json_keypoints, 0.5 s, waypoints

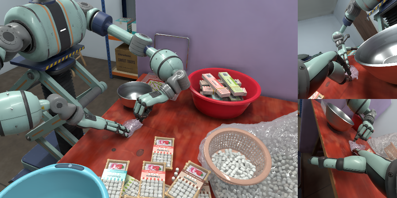R 408 -242 -18, 6 -5 -100, 76 65 1, 96, tips 109 6 79, 27 145 94, 4 158 96, -18 145 97. L 513 -115 26, -27 -33 -90, 57 70 -43, 0, tips 15 -36 125, 21 -48 121, 6 -44 74, -10 -41 66. Camera 816 -736 575, -32 77 -55, 92 39 0
{"right": {"points": [401.5, -236.4, 101.5, 364.2, -279.4, -19.0, 452.7, -204.4, -17.3], "thumb": [108.7, 6.3, 78.7], "index": [26.7, 145.4, 94.3], "middle": [4.1, 157.6, 96.1], "ring": [-17.7, 145.0, 97.2]}, "left": {"points": [545.4, -74.9, 134.4, 518.9, -107.6, 21.5, 507.5, -121.6, 30.0], "thumb": [15.0, -36.3, 124.9], "index": [21.1, -47.7, 120.7], "middle": [6.2, -44.0, 73.9], "ring": [-10.4, -40.6, 65.6]}}

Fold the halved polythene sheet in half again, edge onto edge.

{"right": {"points": [403.4, -236.2, 97.6, 363.4, -281.0, -21.3, 451.8, -206.6, -22.9], "thumb": [108.7, 6.4, 78.6], "index": [26.8, 143.4, 96.8], "middle": [4.4, 153.1, 101.7], "ring": [-18.0, 144.3, 97.5]}, "left": {"points": [541.6, -71.2, 133.1, 514.8, -103.4, 20.3, 503.1, -117.3, 28.8], "thumb": [16.1, -38.6, 124.2], "index": [20.8, -45.6, 119.6], "middle": [6.2, -43.9, 73.9], "ring": [-10.4, -40.6, 65.7]}}
